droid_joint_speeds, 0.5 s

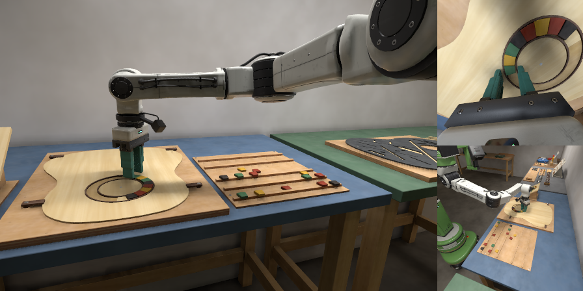R joints 17 79 -93 90 78 -87 24, 880 217 28, 1 -1 -100, -76 65 -1, 34. Torso joints 424. Base. Camera 167 315 295, 87 -42 -27, -43 -90 4

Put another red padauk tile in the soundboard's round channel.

[0.40, 0.10, -0.02, 0.40, 0.08, -0.05, -0.33, 0.64, -0.001, 0.000, 0.000, 0.000]
